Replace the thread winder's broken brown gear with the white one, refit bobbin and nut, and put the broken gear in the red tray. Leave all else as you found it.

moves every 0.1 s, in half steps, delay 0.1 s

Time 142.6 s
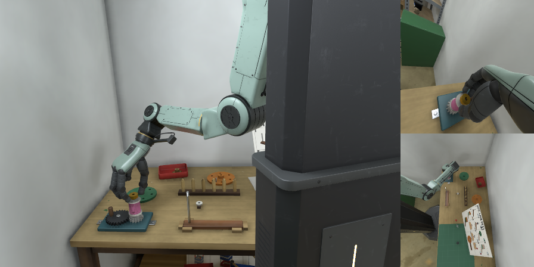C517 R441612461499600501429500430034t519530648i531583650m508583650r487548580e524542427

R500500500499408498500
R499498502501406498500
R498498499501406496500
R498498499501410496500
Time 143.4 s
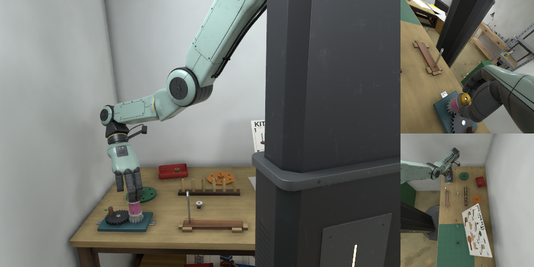C517 R440612461499600500541500409034t519530648i531583650m508583650r487548580e491526444

hold
hold
Rt500501500i500498500m500498500
Rt500505500i500495500m500495500
Rt500508500i500492500
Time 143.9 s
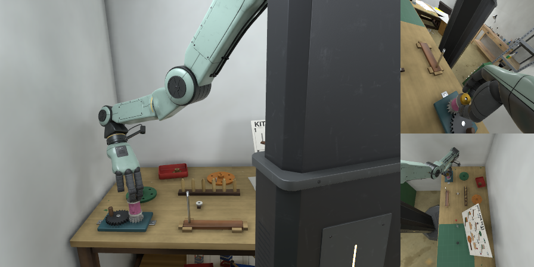C517 R441613461500600500541500409033t519530648i531582650m508582650r487548580e491525444

Rt500504500i500495500m500495500
Rt500503500i499500500m500495500
Rt500499500i499498500m500499500
Rt501510497i499493498m500496498r500500498
Rt502518494i499489497m500493496r500500496
R500500500500506500500t502519495m499492497
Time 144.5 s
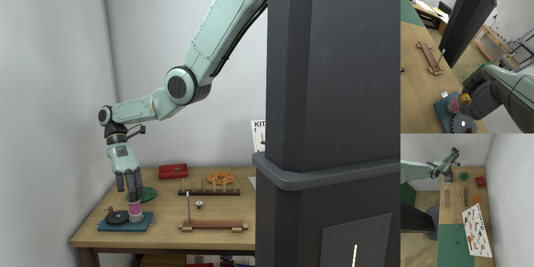C517 R441612461500600500541500409023t519535648i531578650m508577650r487548579e491525444

R502498501500524500500t502518495i498489497r500500496
R502498501500546500500r500500497
R502500499500570500500r500500497
R502500499502588501500t503521493i498487496m500491496r500501497
